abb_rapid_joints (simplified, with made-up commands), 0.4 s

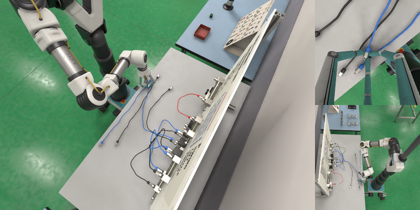R joints 56 20 -118 114 34 -73 -84, 325 53 14, 13 5 -99, -95 -28 -14, 12, tips 0 -13 199, 6 7 198, -12 8 198. Torso joints 528. Base. Camera 709 -396 1038, -22 33 -92, 81 59 2
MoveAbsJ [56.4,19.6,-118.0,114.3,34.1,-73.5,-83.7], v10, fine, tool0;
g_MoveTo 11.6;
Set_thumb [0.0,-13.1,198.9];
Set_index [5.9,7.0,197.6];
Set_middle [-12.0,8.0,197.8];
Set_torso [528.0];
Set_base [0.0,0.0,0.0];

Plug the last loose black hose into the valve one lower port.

MoveAbsJ [56.1,19.5,-118.4,113.0,34.3,-73.0,-84.2], v20, fine, tool0;
g_MoveTo 21.2;
Set_thumb [0.0,-17.7,199.8];
Set_index [15.3,9.1,199.6];
Set_middle [-15.2,8.9,199.8];
Set_base [0.1,0.0,0.0];
